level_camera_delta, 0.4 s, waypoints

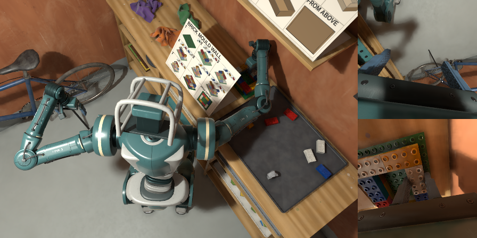R 408 1276 893, 2 100 0, 85 -1 53, 31. L -520 1202 596, 0 100 0, -100 0 4, 110. Base. Camera 1320, 0 91 42, 100 0 0

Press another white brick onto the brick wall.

R500500500499500500517 L500500500 B500500500
